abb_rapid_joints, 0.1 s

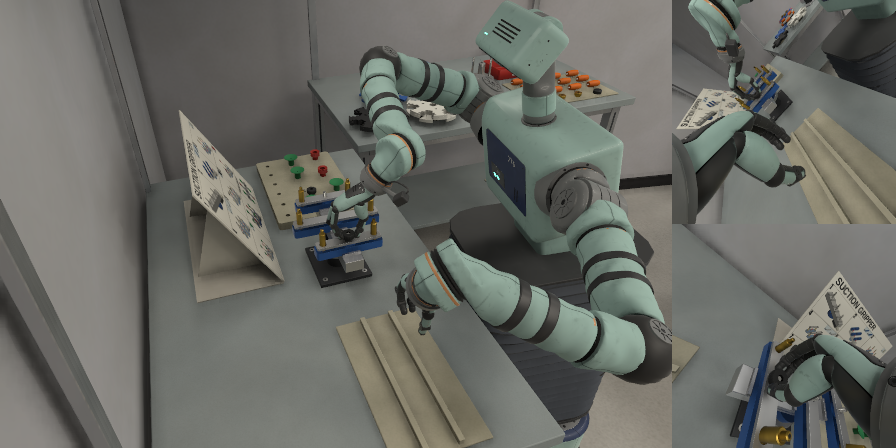R joints 128 23 -91 91 112 -102 140, 498 93 126, 0 0 -100, 97 -22 0, 17, tips 12 24 104, 18 54 105, 3 54 105. L joints 39 83 -1 99 158 -114 -15, 442 356 139, 0 0 -100, -13 99 0, 36, tips 13 -15 104, 18 -64 105, 3 -63 105. Torso joints 178. Base. Camera 656 911 750, -13 -80 -58, -98 18 -3
T_ROB_R: MoveAbsJ [128.0,23.1,-90.5,90.8,112.1,-102.3,140.0], vmax, fine, tool0;
T_ROB_R: g_MoveTo 17.4;
T_ROB_R: Set_thumb [11.9,24.4,104.1];
T_ROB_R: Set_index [17.9,54.2,104.8];
T_ROB_R: Set_middle [2.8,54.4,104.8];
T_ROB_L: MoveAbsJ [39.0,82.7,-1.1,99.5,157.5,-114.3,-14.7], vmax, fine, tool0;
T_ROB_L: g_MoveTo 35.7;
T_ROB_L: Set_thumb [12.7,-15.0,104.3];
T_ROB_L: Set_index [17.9,-63.5,105.1];
T_ROB_L: Set_middle [3.1,-63.2,105.0];
Set_torso [178.3];
Set_base [0.0,0.0,0.0];

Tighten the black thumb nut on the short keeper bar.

T_ROB_R: MoveAbsJ [129.7,21.4,-92.3,88.5,115.7,-103.9,144.3], vmax, fine, tool0;
T_ROB_R: g_MoveTo 2.2;
T_ROB_R: Set_thumb [16.1,53.4,91.1];
T_ROB_R: Set_index [16.9,35.5,97.8];
T_ROB_R: Set_middle [3.5,44.5,101.0];
T_ROB_L: g_MoveTo 35.9;
T_ROB_L: Set_thumb [12.9,-14.8,104.3];
Set_base [0.1,0.1,0.0];
